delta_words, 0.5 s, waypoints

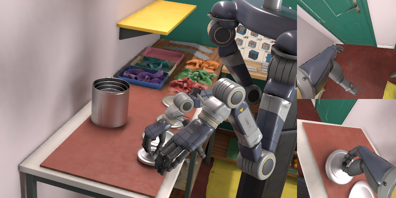R 101 861 1355, 0 100 0, -94 0 -34, 11, tips 15 33 124, 24 60 125, 6 59 126, -10 42 56, -22 41 51. L 147 609 906, 0 100 0, 86 0 50, 96, tips 15 29 113, 21 -123 113, 4 -123 114, -13 -124 111, -29 -119 91. Base. Camera 910, 4 42 91, 100 -9 0

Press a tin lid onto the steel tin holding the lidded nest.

R left 2 up 13 away 3 cw 1 close 11t501511497i499495498m500494497r500500500l500500500 L right 0t499500500i500500500m500500500r500500500l500499499 B500500500
